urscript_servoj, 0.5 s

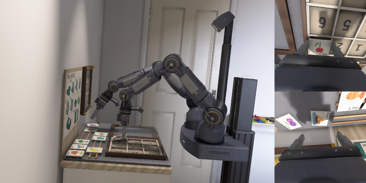R joints -19 59 -22 60 -7 35 10, 729 -135 954, 50 1 -87, -1 100 0, 110. L joints -24 51 -15 85 -10 51 22, 527 84 904, 0 0 -100, -1 100 0, 76. Torso joints 536. Base. Camera 521 1636 1332, -3 -99 -11, -100 2 8
servoj([-0.3304, 1.0339, -0.3857, 1.0526, -0.1177, 0.6118, 0.1796]) # right
rq_move(0) # right
servoj([-0.4264, 0.8873, -0.2583, 1.4775, -0.1776, 0.8899, 0.3812]) # left
rq_move(80) # left
set_torso([0.536])
set_base([0.000, 0.000, 0.0000])

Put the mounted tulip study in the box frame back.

servoj([-0.3301, 1.0340, -0.3856, 1.0516, -0.1177, 0.6138, 0.1793]) # right
servoj([-0.4168, 0.9129, -0.2574, 1.4823, -0.1779, 0.8579, 0.3806]) # left
rq_move(57) # left
set_base([0.000, 0.000, 0.0001])
